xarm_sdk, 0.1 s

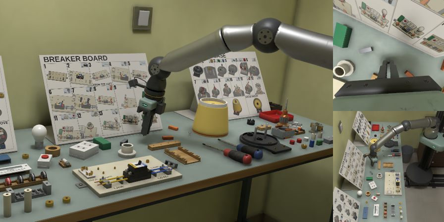R 734 -258 39, 14 -5 -99, -33 -94 0, 8. Camera 601 1122 500, 5 -96 -27, -99 -7 9
arm.set_servo_cartesian([734.2, -258.2, 39.0, -179.7, -8.7, -19.5])
arm.set_gripper_position(62)

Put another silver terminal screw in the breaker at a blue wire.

arm.set_servo_cartesian([732.5, -249.7, 43.9, -179.7, -8.7, -17.8])
arm.set_gripper_position(43)
